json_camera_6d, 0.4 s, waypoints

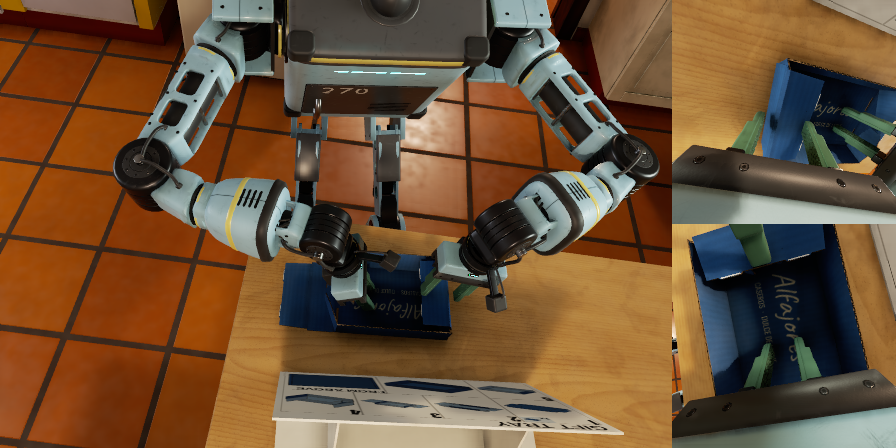R 57 129 1044, 35 55 76, -4 82 -57, 30. L 189 119 1020, -30 53 79, -95 -20 -23, 53. Base. Camera 942, 9 -57 -82
{"right": {"position": [0.057, 0.129, 1.044], "rotation": [0.936, -0.170, -0.308, -0.041, 0.817, -0.575], "gripper": 0.030}, "left": {"position": [0.189, 0.119, 1.020], "rotation": [-0.036, 0.825, -0.564, -0.953, -0.199, -0.230], "gripper": 0.053}, "base": [0.000, 0.000, 0.000]}

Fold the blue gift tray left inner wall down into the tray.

{"right": {"position": [0.056, 0.136, 1.055], "rotation": [0.940, -0.162, -0.300, -0.040, 0.821, -0.570], "gripper": 0.030}, "left": {"position": [0.195, 0.116, 1.015], "rotation": [-0.039, 0.826, -0.562, -0.965, -0.177, -0.194], "gripper": 0.054}, "base": [0.000, 0.000, 0.000]}
